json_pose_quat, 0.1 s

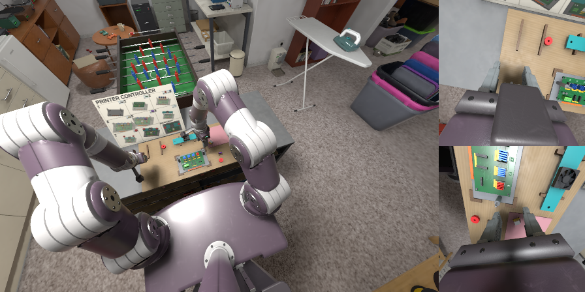R 455 -78 104, 1 1 -100, 94 35 1, 46. L 438 255 132, 48 8 -87, 3 -100 -8, 49. Base. Camera 6 -22 808, 48 -17 -86, -33 -94 0
{"right": {"position": [0.455, -0.078, 0.104], "rotation": [0.000, -0.569, -0.823, -0.007], "gripper": 0.046}, "left": {"position": [0.438, 0.255, 0.132], "rotation": [0.040, -0.968, -0.003, -0.247], "gripper": 0.049}, "base": [0.000, 0.000, 0.000]}

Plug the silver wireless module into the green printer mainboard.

{"right": {"position": [0.473, -0.118, 0.093], "rotation": [-0.004, -0.506, -0.862, -0.003]}, "left": {"rotation": [0.041, -0.968, -0.003, -0.247]}}
